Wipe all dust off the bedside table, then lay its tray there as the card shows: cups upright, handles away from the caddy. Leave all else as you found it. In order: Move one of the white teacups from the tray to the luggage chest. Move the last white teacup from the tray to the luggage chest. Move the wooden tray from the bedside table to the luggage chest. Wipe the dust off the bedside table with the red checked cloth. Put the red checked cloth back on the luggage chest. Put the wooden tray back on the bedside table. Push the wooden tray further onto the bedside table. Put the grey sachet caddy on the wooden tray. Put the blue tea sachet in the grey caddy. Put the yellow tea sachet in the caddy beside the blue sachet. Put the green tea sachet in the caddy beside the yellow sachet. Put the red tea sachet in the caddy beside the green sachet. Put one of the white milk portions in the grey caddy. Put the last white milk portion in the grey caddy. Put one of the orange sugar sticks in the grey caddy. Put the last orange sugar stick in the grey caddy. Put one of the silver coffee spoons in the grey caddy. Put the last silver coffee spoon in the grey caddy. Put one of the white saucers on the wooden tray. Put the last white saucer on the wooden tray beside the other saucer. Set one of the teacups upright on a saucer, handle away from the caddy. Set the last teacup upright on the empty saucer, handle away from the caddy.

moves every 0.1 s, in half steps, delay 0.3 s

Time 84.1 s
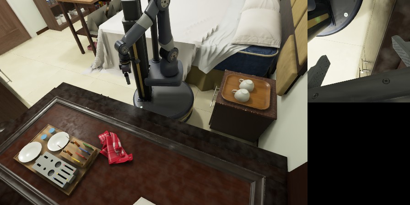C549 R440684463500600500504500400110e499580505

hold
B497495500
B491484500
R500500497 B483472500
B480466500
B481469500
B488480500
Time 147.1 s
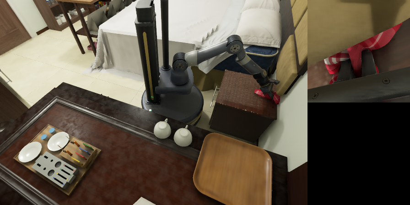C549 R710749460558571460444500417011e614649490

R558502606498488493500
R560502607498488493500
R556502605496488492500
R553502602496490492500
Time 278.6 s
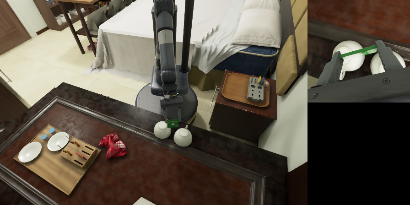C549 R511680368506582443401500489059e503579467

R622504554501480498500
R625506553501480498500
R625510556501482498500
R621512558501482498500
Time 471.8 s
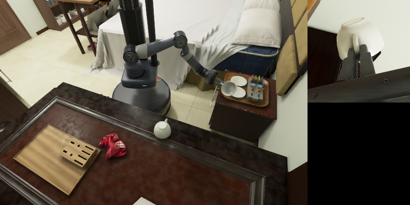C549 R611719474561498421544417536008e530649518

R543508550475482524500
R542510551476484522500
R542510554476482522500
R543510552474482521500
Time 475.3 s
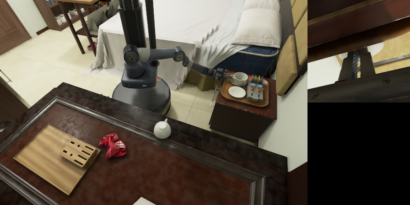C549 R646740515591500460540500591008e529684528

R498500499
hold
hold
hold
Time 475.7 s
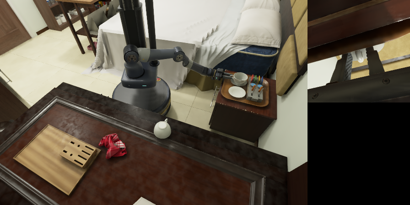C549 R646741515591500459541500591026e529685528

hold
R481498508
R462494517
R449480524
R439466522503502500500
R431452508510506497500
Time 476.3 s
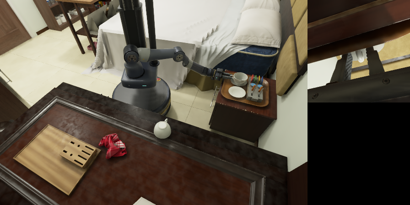C549 R644741516591500459541500591026e530683529

R428446486520512493500
R432458464530518490500
R440476450537522488500
R442486444539524484500
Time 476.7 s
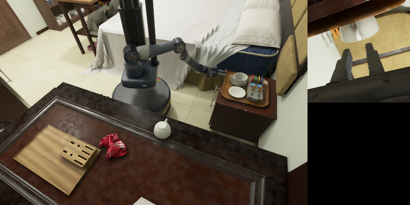C549 R632735520591501458542497591026e530666533

R442486441538524483500
R442488441538526483500
R444490441536526482500
R444490441536526479500
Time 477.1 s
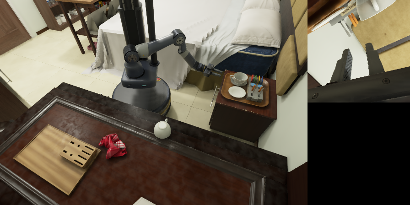C549 R618729511584505447552471580026e528652533

R443490442536526479500
R444490445534526478500
R445490446532526477500
R444490445531526476500
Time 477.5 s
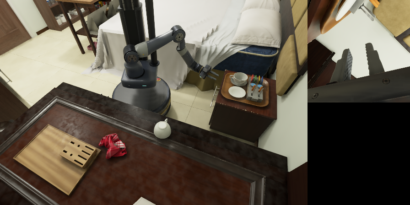C549 R605726497573512433560441555026e527641529

R445492446528526476500
R445492446528528476500
R447490448528528473505
R447488450526528472500
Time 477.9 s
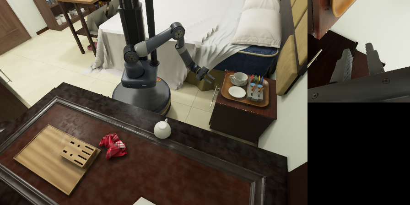C549 R594725487564517425556423531026e526636526

R447488450525528474500
R446488449523528472497
R444488448523530472500
R446490449522530471500
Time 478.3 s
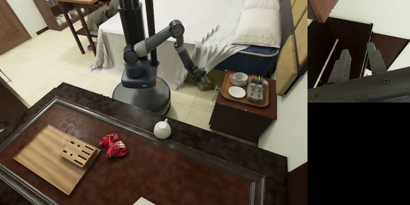C549 R582723474550523417541409500031e523629520

R447492450520530470500
R450490450518530469500
R449488452518530469500
R449488452516530469500
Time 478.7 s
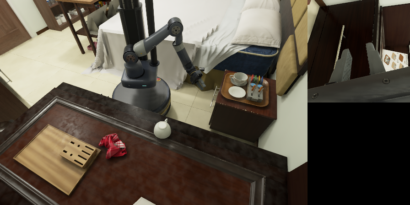C549 R572721464538528412522405479028e521624515

R446488452516532469500
R449486452514532468500
R449486452514530468500
R448490453511532468500
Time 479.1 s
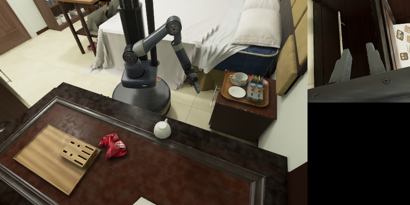C549 R561719453525533409493407464028e518620508

R446492455510532470500
R448492453510532467500
R449490454510532467500
R449490454507534468500
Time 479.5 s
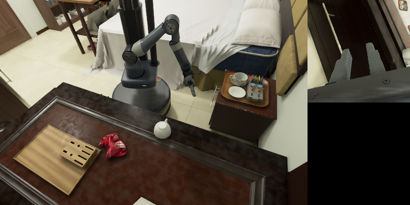C549 R548716442511538408459418461028e513614499

R448490456506534469500
R448488456506534469500
R450488457504534468500
R451490456502534467500
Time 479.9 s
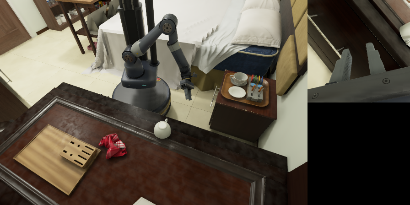C549 R539715433500543410435431468028e510611494

R451490456501534468500
R451490456500534470500
R451488456500534470500
R451488456500536470500
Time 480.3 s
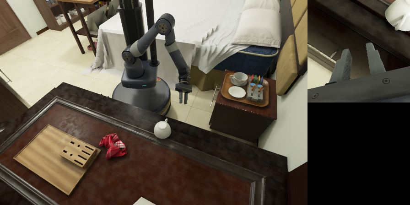C549 R528713423488547413414451485028e504607487

R451490458499536472500
R452492461497534470500
R453490462496534472500
R460490467495530476500
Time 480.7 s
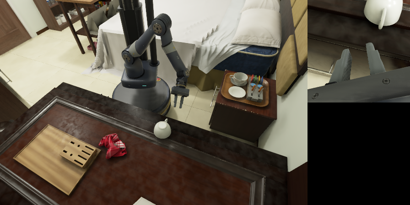C549 R518710413477552418404472509028e498604480

R464492471496526479500
R474494481498518486500
R484496488499512492500
R492496494498506496500
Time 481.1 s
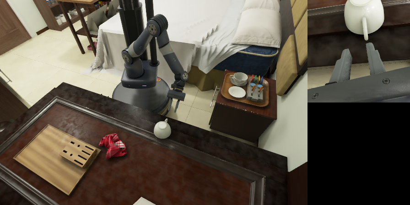C549 R507709404467556424407494535028e492603474

hold
hold
hold
hold
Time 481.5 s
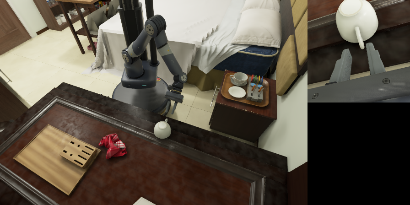C549 R504708402465557426410500543028e490602473

hold
R499500502
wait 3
R499502502496500502500
R497506500489500504500
R497508498484500508500
R497510498477500510500
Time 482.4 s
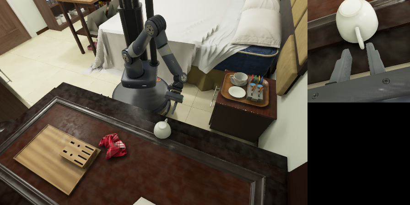C549 R504708402465557426410500543028e491602473

R496512499473500512500
R496514499472500514500
R495514496469500514500
R495514496468500516500
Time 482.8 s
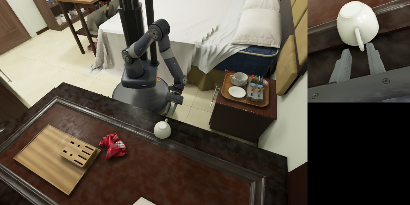C549 R504711401461541418410500543028e498610471

R497512500468500516500
R499512502468500516500
R497510500469500514500
R494510498473500512500
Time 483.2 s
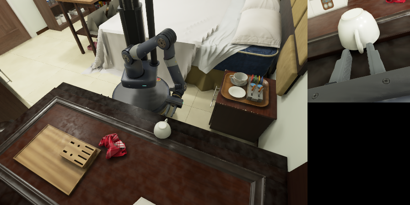C549 R503713401458520411410499543028e505620468

R489506484480500510500
R483504470488500506500
R482502464
R486502469
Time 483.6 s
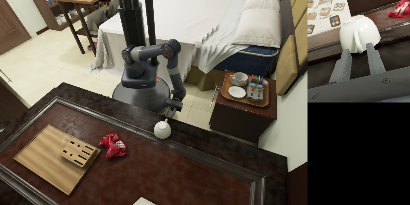C549 R503716400457496410410499543028e511634465

R490500483
R495500494500500500472
R498498499
R498498499
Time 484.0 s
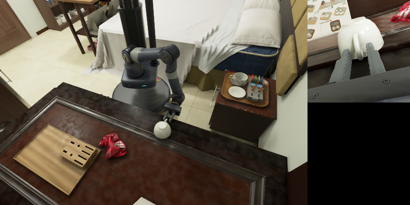C549 R500717393457493410410499543028e509639459

hold
hold
hold
hold
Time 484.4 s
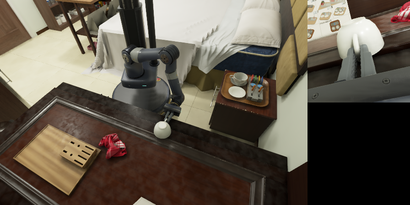C549 R499717393457493410410499543008e508639458

R498486499
R499472502
R502456507
R505448514
R507446518
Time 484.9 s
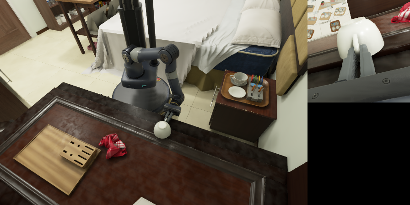C549 R499715392457493410410499543008e508638458

R507450518
R506460515
R504470511
R501484506
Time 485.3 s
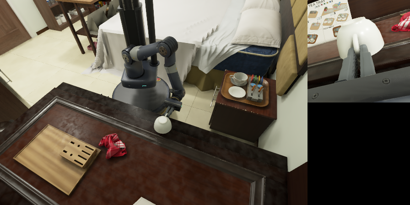C549 R500705395457493410410499543008e506629462

R499492502
hold
hold
R506500505501498506500
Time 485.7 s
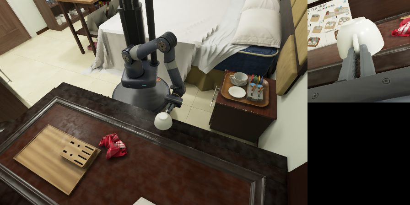C549 R501700397457493410410499543008e505623466

R517502510503494512500
R528504519506490519500
R536506525509488524500
R544508528511488528500
R547508530512486531500
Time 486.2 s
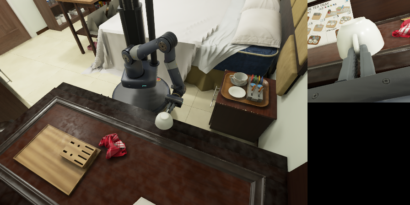C549 R503700398459493409409495541008e506624466

R550508530510484533500
R552510531510484533500
R552510531509486532500
R552510531508486533500
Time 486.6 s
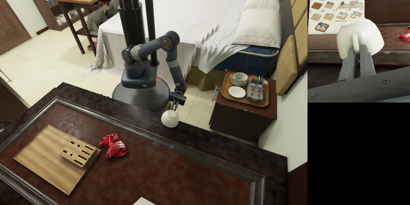C549 R512702404470493405409473531008e510625472

R553510530505484534500
R551510528505484534500
R550508530504484535500
R549508532502484534500
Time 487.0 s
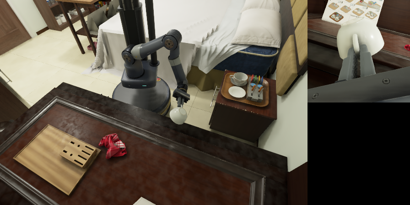C549 R524705411482494402416449518008e515626478

R550508533500484533500
R550508533500484533500
R549508532499484534500
R549508532499484534500
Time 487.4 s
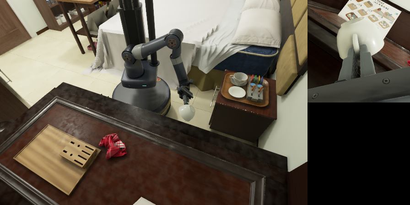C549 R535707418496494400431428507008e518628483

R550508530496484535500
R549508532495484534500
R548508533495484534500
R548508533493484532500
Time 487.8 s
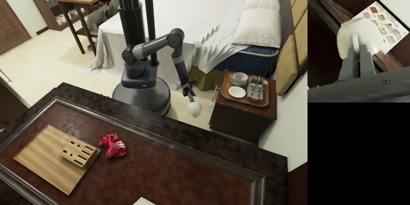C549 R546710425510495401452413499008e521630489

R549508534492484534500
R551508536490484533500
R552508534490484533500
R550508530489484532500
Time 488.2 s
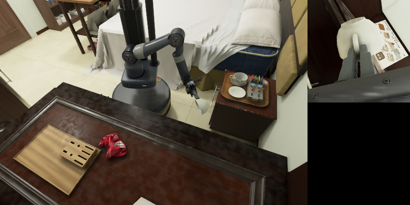C549 R557712432523496403475403499008e523632494

R550508533489484532500
R550510533487484530500
R550508533487484530500
R550508533484484531500
